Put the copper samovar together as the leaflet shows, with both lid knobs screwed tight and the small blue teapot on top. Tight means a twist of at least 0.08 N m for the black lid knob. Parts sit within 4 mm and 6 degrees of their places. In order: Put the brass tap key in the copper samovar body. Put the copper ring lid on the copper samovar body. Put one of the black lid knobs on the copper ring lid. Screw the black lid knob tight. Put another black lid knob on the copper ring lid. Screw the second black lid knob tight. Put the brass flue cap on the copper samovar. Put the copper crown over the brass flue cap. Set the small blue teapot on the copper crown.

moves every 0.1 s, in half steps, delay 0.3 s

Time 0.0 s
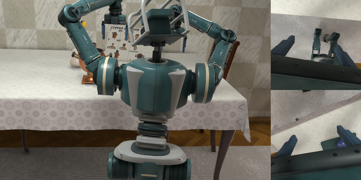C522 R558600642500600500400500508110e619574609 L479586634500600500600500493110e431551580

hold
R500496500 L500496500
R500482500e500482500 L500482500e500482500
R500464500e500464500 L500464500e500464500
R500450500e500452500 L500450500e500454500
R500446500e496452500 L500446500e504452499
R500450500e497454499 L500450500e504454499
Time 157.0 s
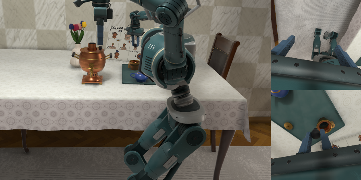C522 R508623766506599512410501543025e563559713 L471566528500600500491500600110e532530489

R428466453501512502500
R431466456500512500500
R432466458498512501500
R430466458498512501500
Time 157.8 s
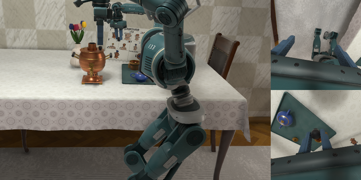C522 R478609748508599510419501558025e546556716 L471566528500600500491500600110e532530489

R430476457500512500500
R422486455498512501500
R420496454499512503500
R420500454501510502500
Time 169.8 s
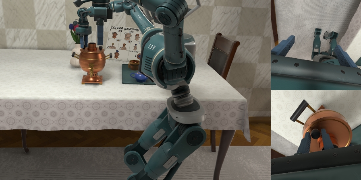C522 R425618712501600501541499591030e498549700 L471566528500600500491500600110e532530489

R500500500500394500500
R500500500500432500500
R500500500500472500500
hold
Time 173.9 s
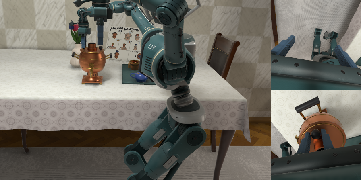C522 R425618712500600501500499600029e498551701 L471566528500600500491500600110e532530489

R500500500500448500500
hold
hold
R500500500500500500497
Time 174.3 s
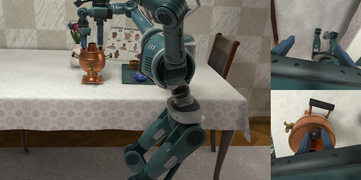C522 R425617712500600501443499582029e499553704 L471566528500600500491500600110e532530489

hold
hold
R500500500500500500497
hold
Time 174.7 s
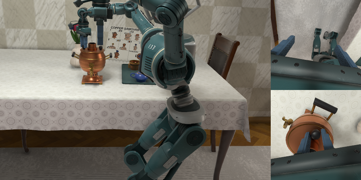C522 R425618712500600501436499577029e499554704 L471566528500600500491500600110e532530489

R500500500500500500497
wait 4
R500500500500528500500
R500500500500556500500
R500500500500568500500
R502500499500568500500
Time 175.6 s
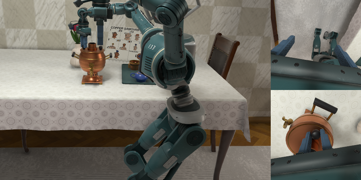C522 R425618712500600501437499577025e499554704 L471566528500600500491500600110e532530489

R502500499500570500500
R502500499500570500500
R502500499500570500500
R502500499500568500500
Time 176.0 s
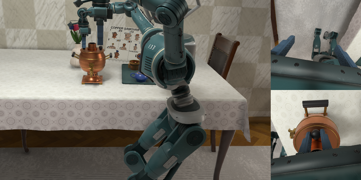C522 R425618712500600501480499598025e499552703 L471566528500600500491500600110e532530489

R502500499500568500500
R502500499500564500500
R502500499500542500500
hold
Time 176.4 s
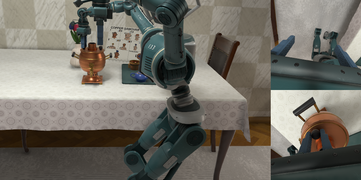C522 R425618712500600501529499596025e498549700 L471566528500600500491500600110e532530489

hold
hold
R502500499499498498505
hold
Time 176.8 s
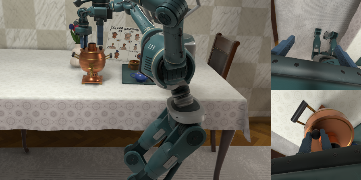C522 R425618712500600501552499585025e498548699 L471566528500600500491500600110e532530489

hold
hold
R500500500500482500500
R500500500500448500500
R498500501500424500500
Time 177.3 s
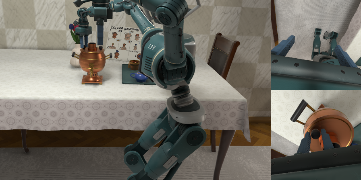C522 R425618712501600500552499586030e497548698 L471566528500600500491500600110e532530489

R498500501500414500500
R500500500500414500500
R502500499498414501500
R502500499498414501500
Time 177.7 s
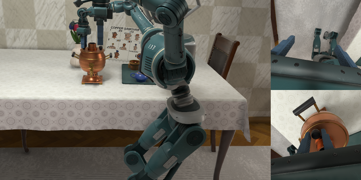C522 R425618712501600501516499599030e498549700 L471566528500600500491500600110e532530489

R500500500500412500500
R498500501500432500500
R500500500500466500500
R500500500
